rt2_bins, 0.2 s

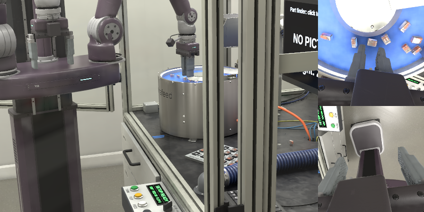R 336 -92 402, 0 0 -100, 0 -100 0, 94. L 53 531 239, 0 -1 -100, 100 1 0, 22. Base. Camera 1789 -535 673, -85 46 -27, 48 88 -4

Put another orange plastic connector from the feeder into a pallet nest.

0 128 128 128 128 128 128 0 128 127 127 128 128 128 196 128 128 128
